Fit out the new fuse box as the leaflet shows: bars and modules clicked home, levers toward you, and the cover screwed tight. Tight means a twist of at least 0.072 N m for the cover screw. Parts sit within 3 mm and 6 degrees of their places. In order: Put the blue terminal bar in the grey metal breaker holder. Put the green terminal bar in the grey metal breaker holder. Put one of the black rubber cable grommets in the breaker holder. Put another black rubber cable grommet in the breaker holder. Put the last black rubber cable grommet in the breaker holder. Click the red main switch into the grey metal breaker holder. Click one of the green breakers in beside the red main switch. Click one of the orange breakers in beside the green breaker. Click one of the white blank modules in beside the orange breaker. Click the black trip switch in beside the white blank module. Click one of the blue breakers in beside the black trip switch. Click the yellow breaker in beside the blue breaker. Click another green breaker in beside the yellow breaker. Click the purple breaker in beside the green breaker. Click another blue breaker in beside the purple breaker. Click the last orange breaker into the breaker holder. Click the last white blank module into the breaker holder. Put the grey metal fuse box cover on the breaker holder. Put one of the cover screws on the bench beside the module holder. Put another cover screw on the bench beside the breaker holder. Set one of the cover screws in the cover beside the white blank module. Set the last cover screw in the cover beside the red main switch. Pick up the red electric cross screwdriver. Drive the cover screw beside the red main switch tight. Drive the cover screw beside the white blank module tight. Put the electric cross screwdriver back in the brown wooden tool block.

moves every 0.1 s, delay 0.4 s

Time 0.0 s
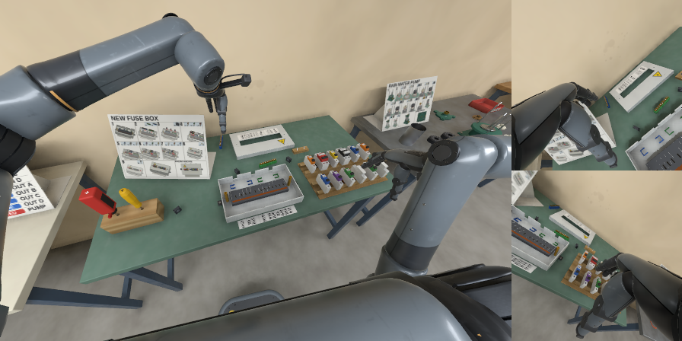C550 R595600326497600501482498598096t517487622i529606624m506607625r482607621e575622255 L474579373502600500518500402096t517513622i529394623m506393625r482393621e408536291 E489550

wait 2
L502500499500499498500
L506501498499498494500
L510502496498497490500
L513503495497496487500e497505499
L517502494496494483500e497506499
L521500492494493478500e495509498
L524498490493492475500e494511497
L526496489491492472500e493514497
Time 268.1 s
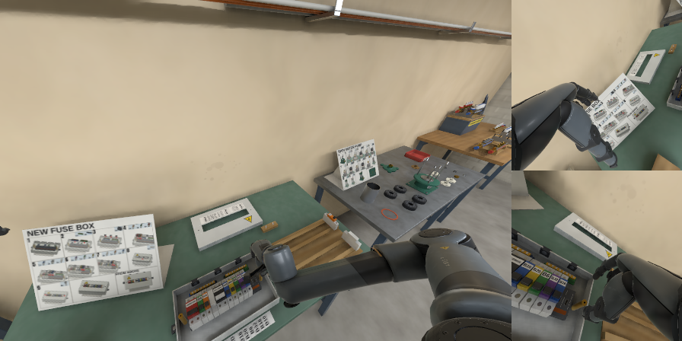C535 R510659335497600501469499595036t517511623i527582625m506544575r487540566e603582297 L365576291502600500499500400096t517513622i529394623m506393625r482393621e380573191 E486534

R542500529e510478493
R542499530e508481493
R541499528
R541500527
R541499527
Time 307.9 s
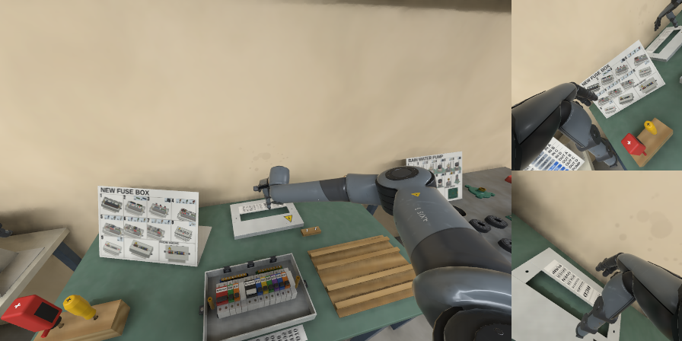C535 R513640400498600501477498597096t517487622i529606623m506607625r482607621e580561318 L365578291502600500499500400096t517513622i529394623m506393625r482393621e381574191 E486534

hold
hold
hold
hold
hold
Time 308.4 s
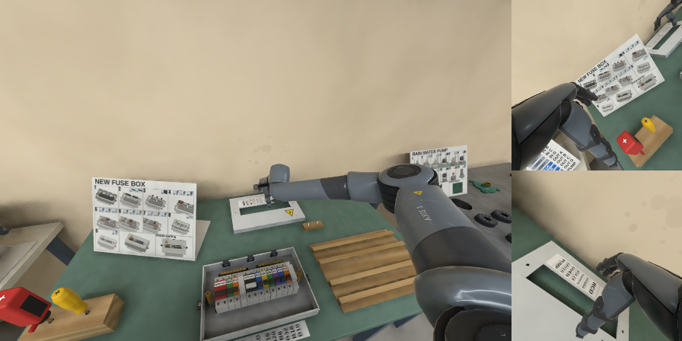C535 R513638400498600501477498597096t517487622i529606623m506607625r482607621e580559318 L365576291502600500499500400096t517513622i529394623m506393625r482393621e380572191 E486534

R500500500
hold
hold
hold
hold
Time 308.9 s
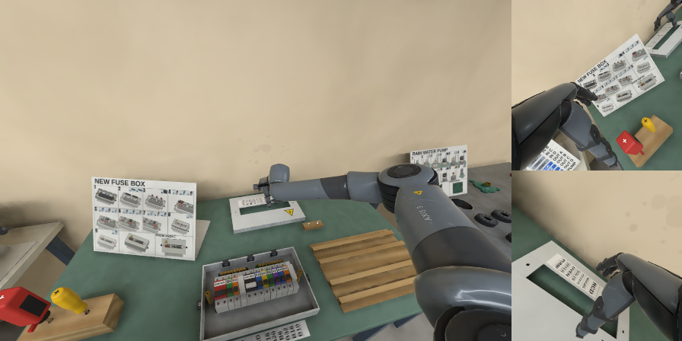C535 R513638400498600501477498597096t517487622i529606623m506607625r482607621e580559318 L365576291502600500499500400096t517513622i529394623m506393625r482393621e380572191 E486534

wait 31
R499505506t500508502i499492502m500495500r500495500
R497510513
R495514519500501500500m500495500r500495500
R494516522i500499500m500499500r500496500
R494516521t500506501i500498500m500499500
R495515518t499500500i500500499m500498500
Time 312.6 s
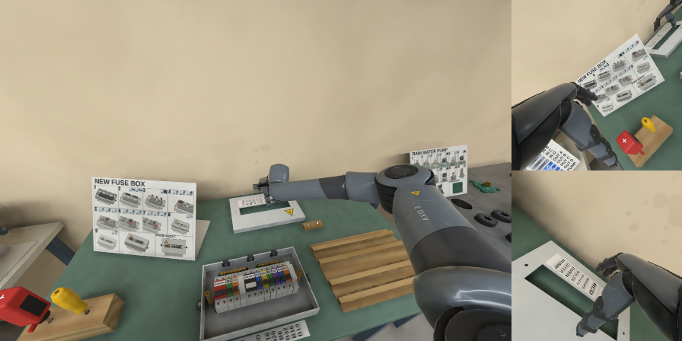C534 R513640403498600501477498597092t517493623i528600625m506603624r482603621e577561319 L365576291502600500499500400096t517513622i529394623m506393625r482393621e380572191 E486534

R497513513501501500500t500504500i500499500
R499512509t500497499i500501500m500497500
R499510506
R499508504m500499500
Rt500499500
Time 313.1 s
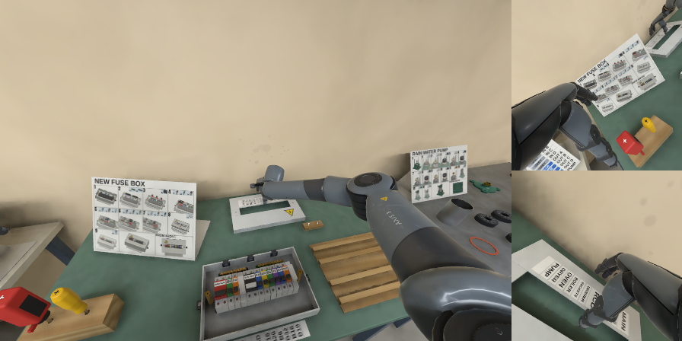C535 R510649412498600501478499598085t517497624i528597625m506600624r483599621e565568321 L365576291502600500499500400096t517513622i529394623m506393625r482393621e380572191 E486534

R500501501
hold
hold
R500503500
R499506500
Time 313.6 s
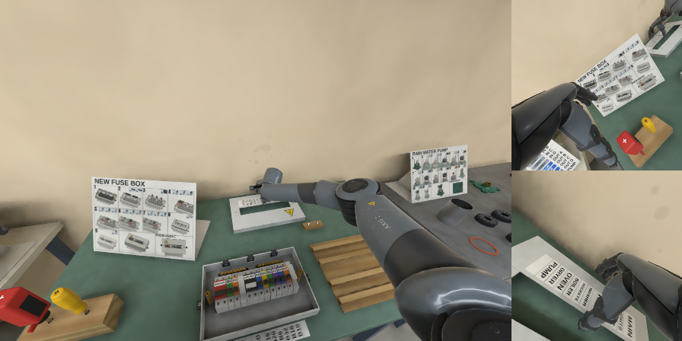C535 R510652415498600501479498598087t517495623i528598625m506599624r483599621e562571321 L365576291502600500499500400096t517513622i529394623m506393625r482393621e380572191 E486534

R498508500
R499508501
R500508501
R500507500
hold
hold
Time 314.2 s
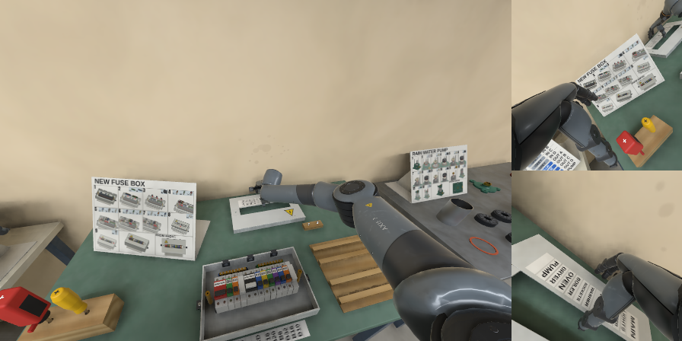C535 R509655415498600501479498598087t517495624i528598625m506599624r483599621e559573321 L365576291502600500499500400096t517513622i529394623m506393625r482393621e380572191 E486534

hold
hold
hold
R500499500
hold
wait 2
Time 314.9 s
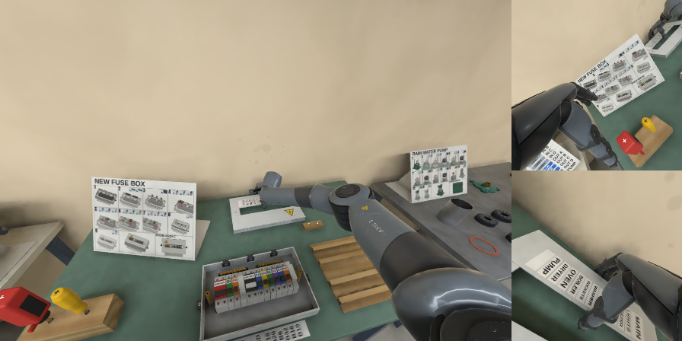C535 R509657415498600501479498598087t517495624i528598625m506599624r483599621e559575321 L365576291502600500499500400096t517513622i529394623m506393625r482393621e380572191 E486534

Rt500506500i500495500m500494500r500495500
Rt500512500i499489500m500489500r501489500
Rt500512500i499489500m500488500r501488500
Rt500503500i500499500m500499500r501494500
Rt501518501i500493501m500497500r500498500
Rt502534498i499485501m500494500r500497500
Rt502542495i499480500m500490499r500495500
Ri499479499m500489499
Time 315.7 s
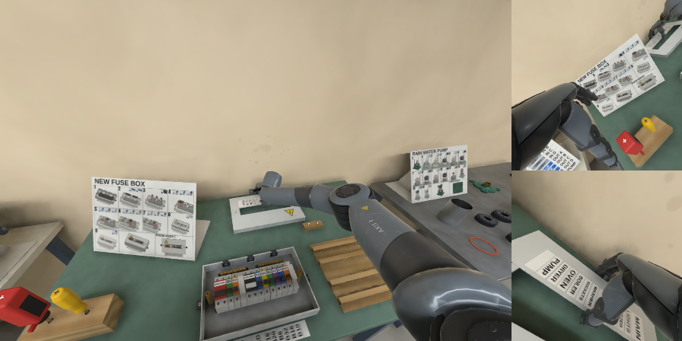C535 R509657415498600501478498598073t517501623i528591625m506590625r484590621e559575321 L365576291502600500499500400096t517513622i529394623m506393625r482393621e380572191 E486534

Rt503540494i498477499m500487499
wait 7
R500497500
R500494500
R500491500
R501488499
R501484497e507486503
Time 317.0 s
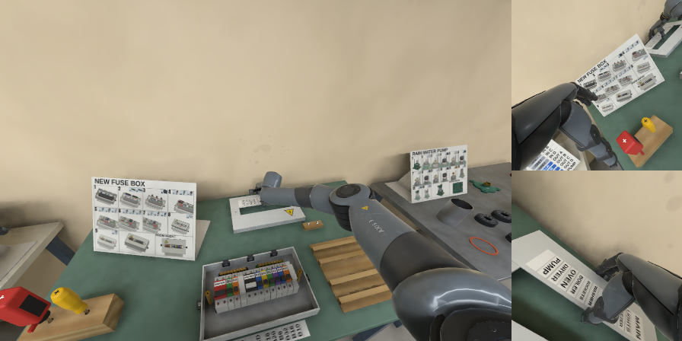C535 R509657415498600502479498598070t517504624i528590625m506591625r483591621e559575321 L365576291502600500499500400096t517513622i529394623m506393625r482393621e380572191 E486534

R500479496
R500479497
R500483497
R500491498
R500495499
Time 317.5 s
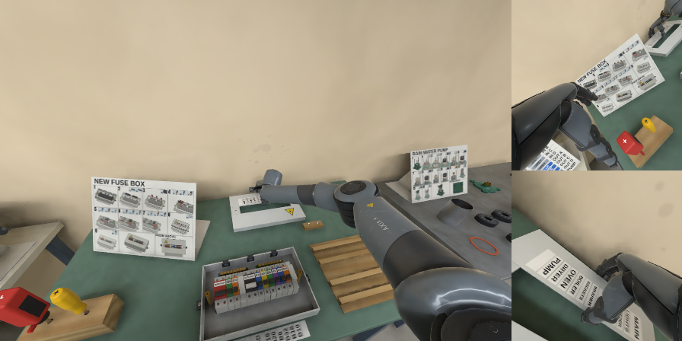C535 R509652414497600502479497598070t517504624i528590625m506591625r483591621e563570321 L365576291502600500499500400096t517513622i529394623m506393625r482393621e380572191 E486534

hold
R499497499498500500500
hold
hold
R500498499499500499500
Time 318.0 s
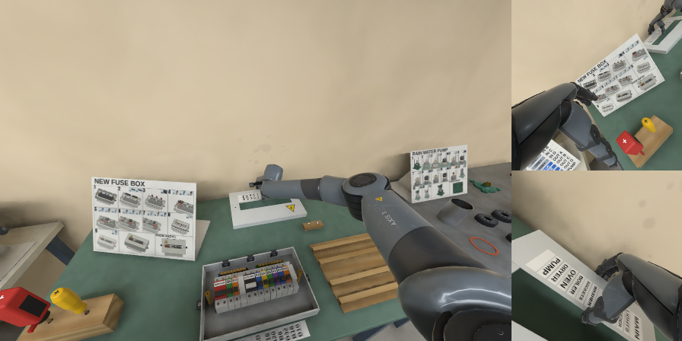C535 R509647414497600502479497598070t517504624i528590625m506591625r483591621e565567322 L365576291502600500499500400096t517513622i529394623m506393625r482393621e380572191 E486534

hold
R500496495499497499500
R499492488499493500500
R498488481499490500500
R497486476499487500500
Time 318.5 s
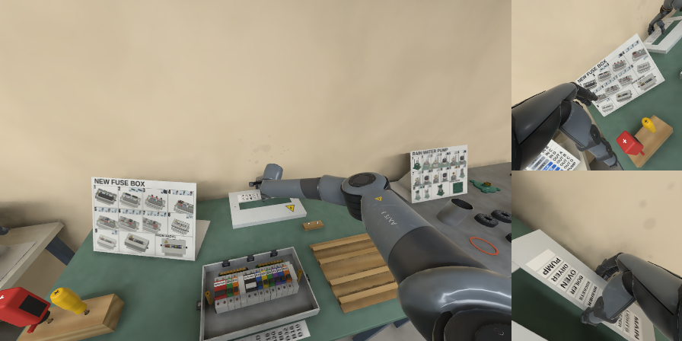C535 R509647414498600501479498598070t517504624i528590625m506591625r483591621e564567322 L365576291502600500499500400096t517513622i529394623m506393625r482393621e380572191 E486534

R496486474499485500500
R495487473499484500500e519482495
R495488475498483499500e515482495
R495489477498483499500e511483496
R495490479499484500500e509485497
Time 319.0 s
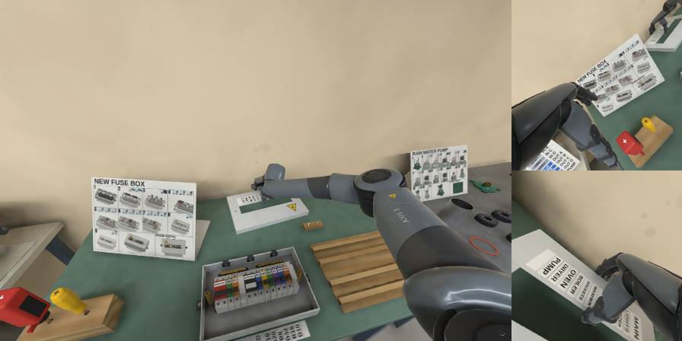C535 R508643406497600501462498593070t517504624i528590625m506591625r483591621e574562320 L365576291502600500499500400096t517513622i529394623m506393625r482393621e380572191 E486534

R495491481499484500500e507485497
R495493483499484499500e502489499
R494496484498483499500e499491500
R493497486498483499500e497494501
R494498489499484499500e497498501
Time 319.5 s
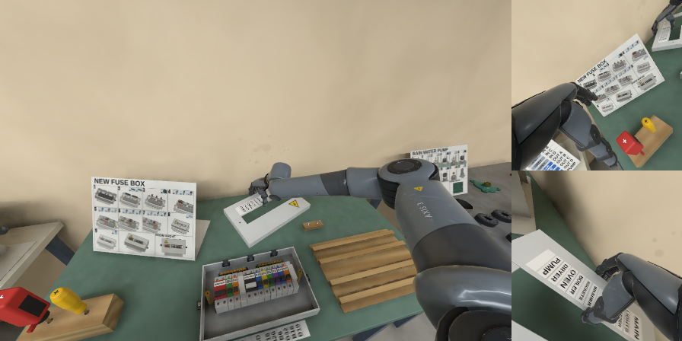C535 R505637394497600501436497577070t517504624i528590625m506591625r483591621e580555318 L365576291502600500499500400096t517513622i529394623m506393625r482393621e380572191 E486534

R494498490499484499500e498501500
R494498491499484499500e498505501 Le500499499
R495498491499484499500e498507501
R496499490499483499500e498509501
R496497490500483499500e497508501
